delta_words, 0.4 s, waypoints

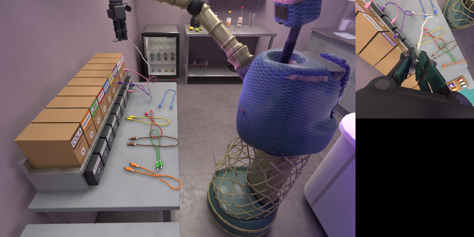R -303 278 1088, 0 100 0, 58 0 -82, 15. Base. Camera 1637, 0 61 79, 100 -1 0

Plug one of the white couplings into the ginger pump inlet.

R right 40 down 138 away 7 tipnear 1 cw 12 tipleft 2 close 15 B500500500
